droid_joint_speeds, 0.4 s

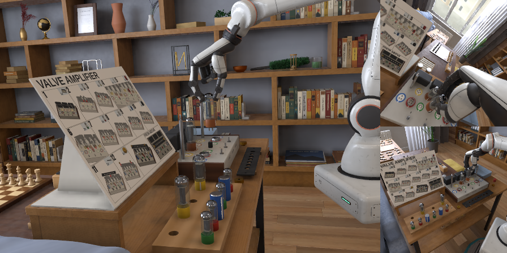R joints 30 -15 115 -9 50 -18, 501 -215 1026, 1 1 -100, 89 -45 0, 23, tips 21 44 176, 34 88 178, 9 88 178, -14 60 80, -31 60 72. Torso joints 377. Base. Camera 700 1028 1178, -10 -98 -20, -99 12 -6

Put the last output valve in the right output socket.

[0.14, 0.40, -0.27, -0.18, -0.15, 0.39, 0.94, 0.000, 0.000, 0.000, 0.000, 0.000, 0.000, 0.000, 0.000, 0.000, 0.000, 0.000, 0.000, 0.000, 0.000, 0.000, 0.000, 0.000, 0.000, 0.000]
